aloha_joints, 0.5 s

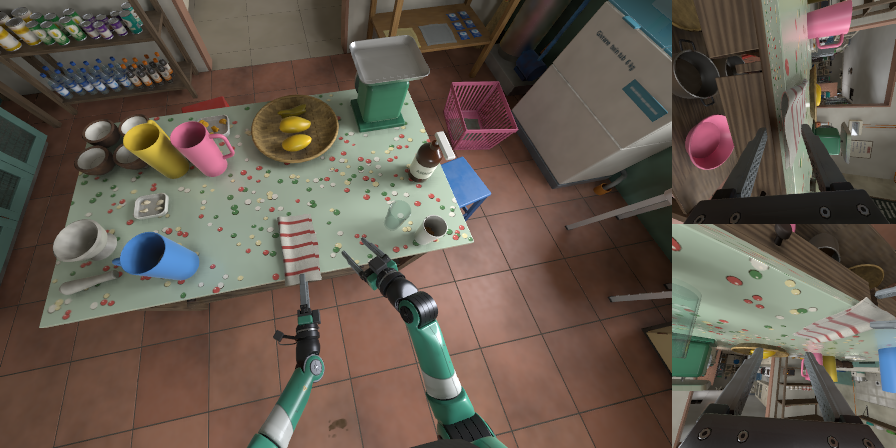R joints -5 -9 109 22 -47 -26, 413 -100 886, 77 34 -54, -40 92 0, 60. L joints -42 -6 61 -109 -40 37, 363 74 776, 96 -4 -27, 27 -1 96, 50. Torso joints 314. Base. Camera 255 -11 1525, 36 -7 -93, -19 -98 0
[-0.729, -0.109, 1.064, -1.898, -0.700, 0.640, 0.62, -0.079, -0.148, 1.907, 0.389, -0.818, -0.459, 0.75, 0.314, 0.000, 0.000, 0.000]

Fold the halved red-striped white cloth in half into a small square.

[-0.719, -0.124, 1.131, -1.843, -0.677, 0.563, 0.31, -0.078, -0.148, 1.906, 0.390, -0.819, -0.460, 0.75, 0.314, 0.000, 0.000, 0.000]
